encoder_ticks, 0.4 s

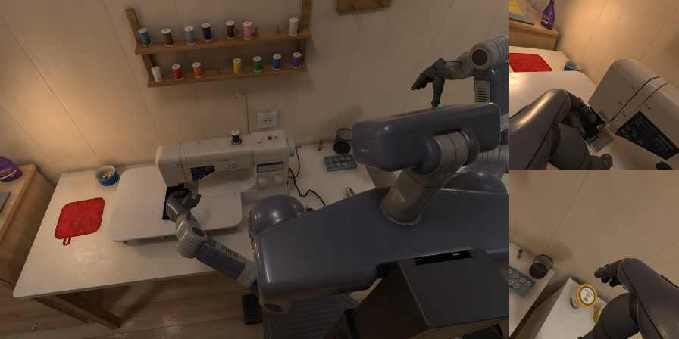R joints 53 86 -30 90 62 -115 16, 488 -346 1178, 0 0 -100, 100 0 0, 96, tips 15 -12 123, 21 106 124, 4 106 125, -13 107 122, -28 104 102. L joints -33 -7 100 120 53 -68 31, 378 462 953, 81 -34 -47, -39 -92 1, 32, tips 16 -14 125, 15 -79 126, 7 -44 74, -10 -41 66, -22 -39 59. Torso joints 546. Base. Camera -203 277 1749, 64 -5 -77, -13 -99 -4
2646,3021,1706,3073,2753,738,2233,96,15,-12,123,21,106,124,4,106,125,-13,107,122,-28,104,102,1667,1969,3188,3408,2651,1272,2406,32,16,-14,125,15,-79,126,7,-44,74,-10,-41,66,-22,-39,59,546,0,0,2048

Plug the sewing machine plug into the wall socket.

2648,3023,1711,3084,2758,730,2240,96,15,-12,123,21,106,124,4,106,125,-13,107,122,-28,104,102,1675,1968,3192,3407,2663,1266,2399,32,16,-15,125,15,-80,126,7,-44,74,-10,-41,66,-21,-39,59,546,-24,13,2038
